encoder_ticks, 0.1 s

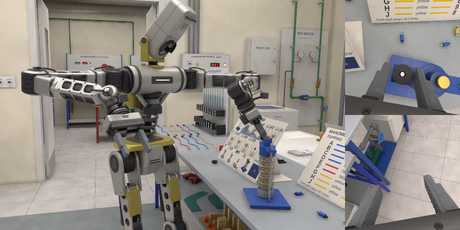R joints 76 90 -86 128 48 -48 -126, 454 -360 257, 72 1 -69, 1 -100 0, 65. L joints 88 33 -94 101 59 -99 -66, 511 190 239, 36 39 -85, 73 -69 0, 37. Torso joints 476. Base. Camera 1182 -833 476, -76 63 -13, 64 77 1
2912,3077,1065,3502,2592,1500,613,65,3055,2425,975,3200,2715,924,1293,37,476,0,0,2048

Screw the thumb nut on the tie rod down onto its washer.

2911,3078,1065,3502,2592,1501,613,65,3054,2402,983,3236,2726,888,1340,37,476,0,0,2048
